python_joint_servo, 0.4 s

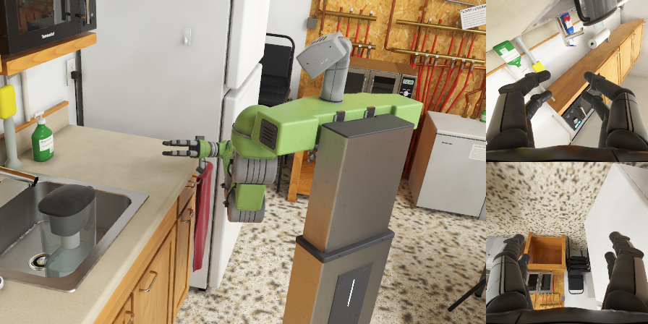R joints 39 -24 68 94 134 131 40, 436 -469 916, 46 -32 -83, 57 82 0, 126, tips 18 -74 147, 18 74 147, -18 74 147, -18 -74 147. L joints -28 17 52 26 22 143 90, 573 196 1016, 11 98 15, -91 4 42, 50, tips 19 33 147, 18 -33 146, -18 -33 146, -18 33 146. Torso joints 587. Camera -849 930 1709, 73 -55 -41, -56 -82 10
right.servo_j([0.673, -0.413, 1.179, 1.645, 2.347, 2.289, 0.697])
right.gripper.move(0.126)
right.move_thumb(0.018, -0.074, 0.147)
right.move_index(0.018, 0.074, 0.147)
right.move_middle(-0.018, 0.074, 0.147)
right.move_ring(-0.018, -0.074, 0.147)
left.servo_j([-0.490, 0.293, 0.915, 0.461, 0.389, 2.499, 1.563])
left.gripper.move(0.050)
left.move_thumb(0.019, 0.033, 0.147)
left.move_index(0.018, -0.033, 0.146)
left.move_middle(-0.018, -0.033, 0.146)
left.move_ring(-0.018, 0.033, 0.146)
torso.move(0.587)

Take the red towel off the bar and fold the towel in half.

right.servo_j([0.673, -0.414, 1.182, 1.644, 2.346, 2.293, 0.695])
left.servo_j([-0.603, 0.396, 0.815, 0.326, 0.276, 2.499, 1.381])
left.gripper.move(0.051)
left.move_index(0.018, -0.034, 0.146)
